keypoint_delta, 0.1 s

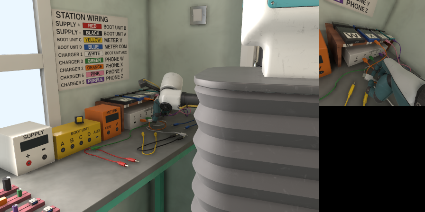R -24 313 1051, -28 95 11, 1 -11 99, 4, tips 18 33 106, 18 59 109, 7 45 63, -10 43 56, -22 42 51. Base. Camera 361, 0 23 97, 100 0 0

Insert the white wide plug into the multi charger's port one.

R491502504503500515509501505t500506496i502490495m500500500r500500500l501500501 B500500500
